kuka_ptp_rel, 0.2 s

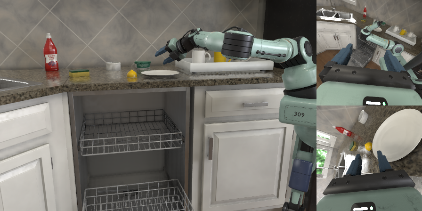R joints 13 75 -115 117 -47 -46 -11, 58 -739 832, -12 -90 -41, -63 39 -67, 47. L joints 0 5 2 94 51 93 76, 316 56 1069, -20 -94 -29, -98 21 -2, 94. Torso joints 337. Camera 1201 8 946, -80 -54 -25, -56 83 -1

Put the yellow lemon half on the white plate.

R: PTP_REL {A1 4.39, A2 -0.01, A3 -0.29, A4 -3.64, A5 0.26, A6 -4.87, A7 -5.98}
R: GRIP(50.9)
